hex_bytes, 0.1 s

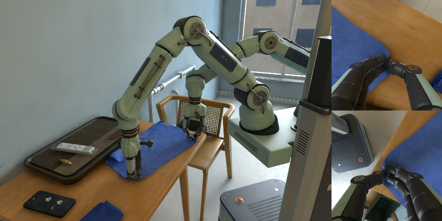R 119 609 1053, -1 100 -1, -100 -1 -2, 0, tips 0 -8 177, 15 10 179, -15 11 179. L -147 610 770, 0 100 0, -2 0 -100, 0, tips 0 5 176, 15 -9 177, -15 -12 179. Camera 1384, -1 41 91, 100 4 0

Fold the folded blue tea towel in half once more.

800800800800800800FF8800800800800800800800800800800800800800800800FFD800800800800800800800800800
